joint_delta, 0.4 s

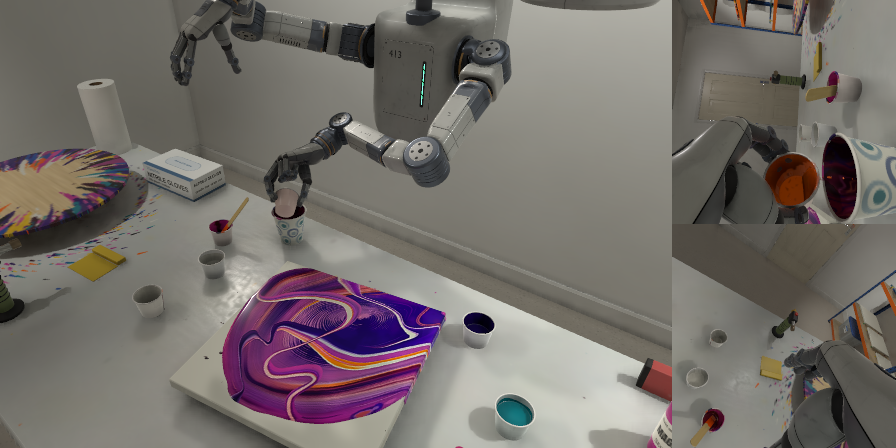R joints 107 51 -68 96 73 -104 52, 484 -233 407, 0 0 -100, 97 -23 0, 96, tips 15 -12 123, 21 106 124, 4 106 125, -13 107 122, -28 104 102. L joints 57 1 -97 105 -12 -94 42, 428 -104 131, 67 33 -66, -63 72 -28, 44, tips 15 -15 124, 24 -75 125, 6 -73 125, -10 -42 57, -22 -41 52. Torso joints 555. Camera 1089 591 683, -64 -53 -55, -63 78 -2

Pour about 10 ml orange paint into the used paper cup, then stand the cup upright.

L498528564528573530494486t500492499i500504500m500502500r500500500l501501500
